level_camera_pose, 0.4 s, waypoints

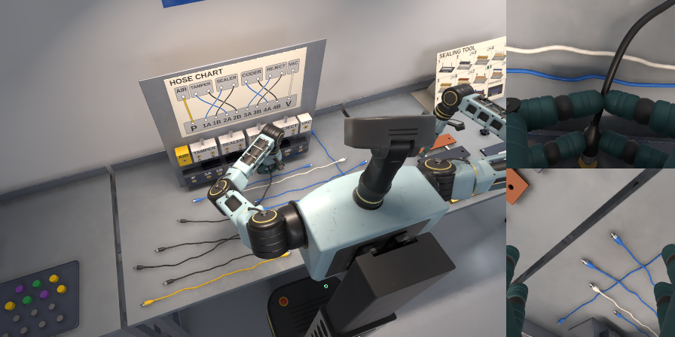R 594 891 790, -14 99 5, -37 0 -93, 112, tips 19 -66 131, 19 66 131, -19 66 131, -19 -66 131. L 32 1056 785, -4 100 1, -90 -4 -43, 0, tips 19 15 107, 19 1 106, -19 -11 107, -19 13 109. Base. Camera 1115, -3 80 60, 100 4 0
R648723447486599505463500407112t500500500i500500500m500500500r500500500 L508764446496600501410496457000t500500500i500500500m500500500r500500500 B500500500

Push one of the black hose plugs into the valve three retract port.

R648723448486599505463500407112 L507764450496600501410496457000t500494496i500509492m500512492r500485489
